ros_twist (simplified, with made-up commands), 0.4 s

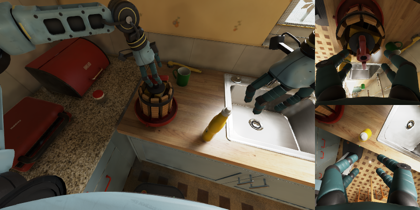R 351 -236 1238, 0 1 -100, 28 -96 -1, 42, tips 19 -29 131, 19 29 131, -19 29 131, -19 -29 131. L 520 65 1162, 15 -34 -93, 99 11 12, 76, tips 19 44 131, 19 -48 130, -19 -46 130, -19 43 131. Base. Head 7 53. Camera 127 8 1488, 59 7 -80, 12 -99 0

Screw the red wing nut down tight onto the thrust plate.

right_twist: {linear: {x: 0.000, y: 0.002, z: 0.000}, angular: {x: 0.00, y: 0.00, z: 0.00}}
right_gripper: {position: 0.042}
right_thumb: {thumb_x: 0.000, thumb_y: 0.000, thumb_z: 0.000}
right_index: {index_x: 0.000, index_y: 0.000, index_z: 0.000}
right_middle: {middle_x: 0.000, middle_y: 0.000, middle_z: 0.000}
right_ring: {ring_x: 0.000, ring_y: 0.000, ring_z: 0.000}
left_twist: {linear: {x: 0.020, y: 0.044, z: 0.008}, angular: {x: -0.18, y: -0.10, z: 0.00}}
left_gripper: {position: 0.090}
left_thumb: {thumb_x: 0.001, thumb_y: -0.002, thumb_z: 0.001}
left_index: {index_x: 0.000, index_y: 0.022, index_z: 0.005}
left_middle: {middle_x: 0.000, middle_y: 0.014, middle_z: 0.006}
left_ring: {ring_x: 0.000, ring_y: 0.000, ring_z: 0.000}
cmd_vel: {linear: {x: 0.000, y: 0.000}, angular: {z: 0.000}}
head: {pan: 0.00, tilt: 0.00}
